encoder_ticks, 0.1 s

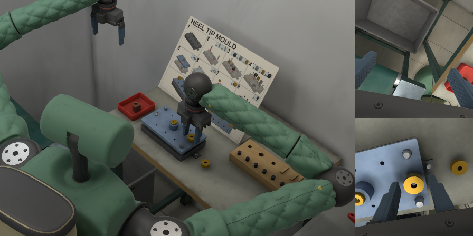R joints 88 35 -72 128 -80 104 -73, 548 -39 73, -1 1 -100, -24 -97 -1, 42. L joints 103 64 -79 103 100 -110 41, 720 439 185, 1 0 -100, 0 -100 0, 110. Torso joints 456. Camera -594 -631 1283, 65 37 -66, 54 -84 6
3054,2451,1233,3500,1137,3229,1222,42,3217,2777,1147,3215,3187,800,2511,110,456

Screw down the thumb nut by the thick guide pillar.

3052,2452,1233,3500,1136,3228,1221,42,3215,2778,1146,3215,3186,801,2511,110,455
